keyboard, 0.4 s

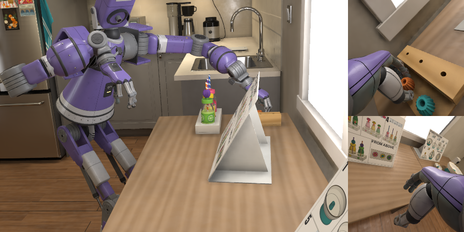R -190 322 1292, 0 100 1, 65 1 -76, 67, tips 15 6 125, 24 88 126, 7 88 125, -10 40 66. L 352 515 1702, 2 100 -1, -89 2 46, 26, tips 15 -26 124, 24 -68 125, 6 -66 125, -10 -41 58. Base. Camera 548, -2 28 96, 100 6 0

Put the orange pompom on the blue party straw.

L> a1 r32 s1 x15 thumb 0 -2 0 ring 0 -1 -2
